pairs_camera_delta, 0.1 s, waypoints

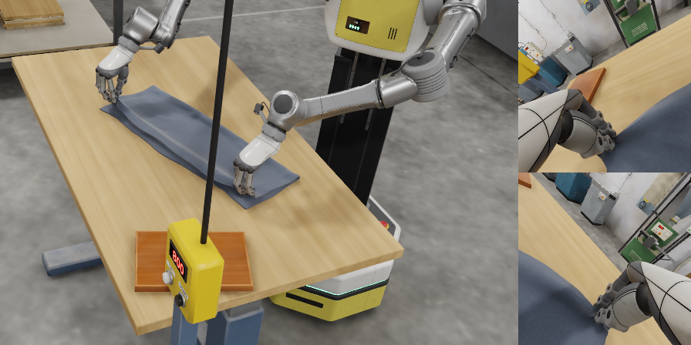R -427 -220 2052, -15 82 56, -64 35 -68, 0, tips 17 41 135, 26 55 136, 9 55 136, -11 51 131. L -37 36 1791, -13 80 58, 65 -38 66, 0, tips 17 -42 135, 27 -55 136, 9 -57 137, -11 -51 132. Camera 1143, 13 -80 -59

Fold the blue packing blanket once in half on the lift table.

R: position x=-6 y=+7 z=-1 rotation rx=+0.0 ry=+0.0 rz=+0.1 thumb thumb_x=+7 thumb_y=+48 thumb_z=-28 index index_x=-9 index_y=-28 index_z=-15 middle middle_x=-4 middle_y=-14 middle_z=-8 ring ring_x=+0 ring_y=+0 ring_z=+0 | L: position x=-4 y=+6 z=+0 rotation rx=-0.1 ry=+0.0 rz=+0.1 grip=+1 thumb thumb_x=+7 thumb_y=-49 thumb_z=-28 index index_x=-10 index_y=+28 index_z=-15 middle middle_x=-4 middle_y=+17 middle_z=-9 ring ring_x=+0 ring_y=+0 ring_z=+0
